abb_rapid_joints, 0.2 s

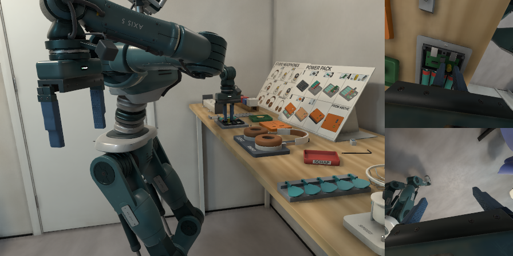R joints 88 18 72 113 84 107 48, 164 -571 1075, 0 0 -100, 0 -100 0, 110. L joints 70 97 -94 133 75 -70 -25, 265 379 888, 1 0 -100, -89 -45 0, 19. Torso joints 420. Base. Camera 499 -1011 1200, -28 93 -24, 96 27 -4
T_ROB_R: MoveAbsJ [88.1,18.3,72.4,112.8,84.5,107.4,48.4], vmax, fine, tool0;
T_ROB_R: g_MoveTo 110.0;
T_ROB_L: MoveAbsJ [69.9,97.3,-94.3,133.0,74.7,-70.3,-24.8], vmax, fine, tool0;
T_ROB_L: g_MoveTo 19.2;
Set_torso [419.9];
Set_base [0.0,0.0,0.0];

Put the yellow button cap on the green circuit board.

T_ROB_L: g_MoveTo 22.5;
Set_base [0.0,-0.1,0.0];
